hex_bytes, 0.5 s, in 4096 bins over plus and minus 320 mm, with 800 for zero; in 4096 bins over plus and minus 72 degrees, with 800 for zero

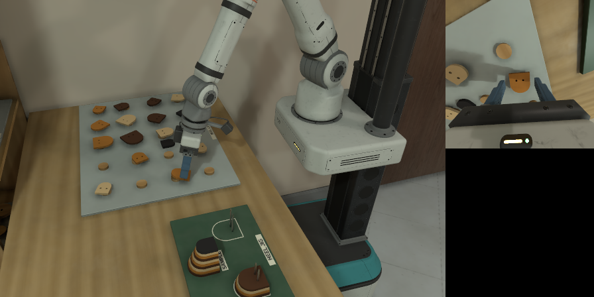R -102 666 849, -21 97 -10, -2 -10 -99, 62. Base. Camera 709, 0 58 81, 100 0 0

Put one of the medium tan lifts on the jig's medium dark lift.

8017FF85A8087FF8056E9800800800
